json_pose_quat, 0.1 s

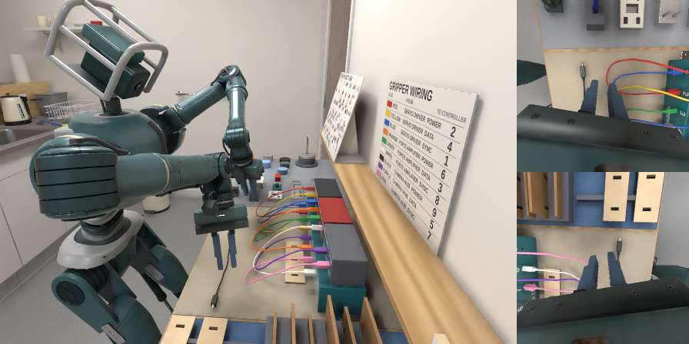R 372 -250 94, 14 -33 -93, -96 -27 -5, 18. L 382 112 94, 13 28 -95, 96 -26 5, 18. Base. Camera 492 -765 506, -9 93 -36, 100 9 -1
{"right": {"position": [0.372, -0.250, 0.094], "rotation": [0.090, 0.781, -0.598, 0.158], "gripper": 0.018}, "left": {"position": [0.382, 0.112, 0.094], "rotation": [0.071, -0.781, -0.605, -0.137], "gripper": 0.018}, "base": [0.000, 0.000, 0.000]}

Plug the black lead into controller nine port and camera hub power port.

{"right": {"position": [0.358, -0.260, 0.069], "rotation": [0.116, 0.738, -0.648, 0.148]}, "left": {"position": [0.362, 0.124, 0.070], "rotation": [0.100, -0.735, -0.658, -0.128]}}
